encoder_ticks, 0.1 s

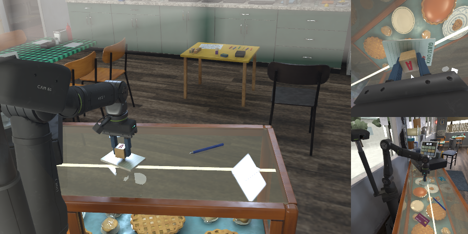R joints 38 16 90 -1 74 4, 386 -284 34, -1 -1 -100, 67 75 -1, 37. Camera -667 -95 676, 84 -31 -44, -36 -93 -3
2475,2231,3073,2042,2889,2098,37

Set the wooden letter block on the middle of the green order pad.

2475,2232,3075,2042,2886,2098,0
